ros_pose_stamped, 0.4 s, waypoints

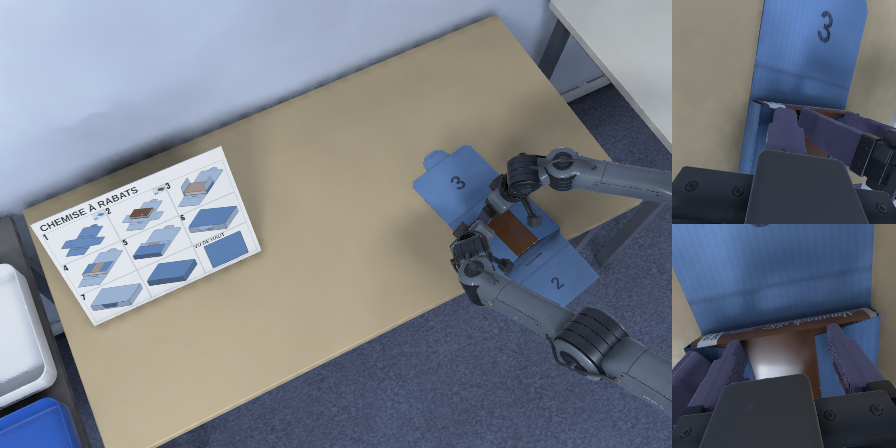R 596 -124 47, 10 -2 -99, -21 -98 0, 83. L 611 -39 52, 26 -59 -76, -17 -80 57, 0. Base. Camera 430 686 1520, 27 -33 -90, -77 -64 0
right_pose: {position: {x: 0.5958, y: -0.1242, z: 0.0470}, orientation: {x: 0.993, y: -0.104, z: 0.051, w: 0.007}}
right_gripper: {position: 0.0833}
left_pose: {position: {x: 0.6115, y: -0.0392, z: 0.0519}, orientation: {x: 0.938, y: -0.042, z: 0.151, w: 0.310}}
left_gripper: {position: 0.0000}
base: {forward: 0.0000, left: 0.0000, turn_left: 0.000}

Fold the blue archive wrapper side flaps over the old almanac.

right_pose: {position: {x: 0.5940, y: -0.1283, z: 0.0430}, orientation: {x: 0.993, y: -0.105, z: 0.052, w: 0.006}}
right_gripper: {position: 0.0940}
left_pose: {position: {x: 0.6092, y: -0.0333, z: 0.0579}, orientation: {x: 0.939, y: -0.042, z: 0.158, w: 0.302}}
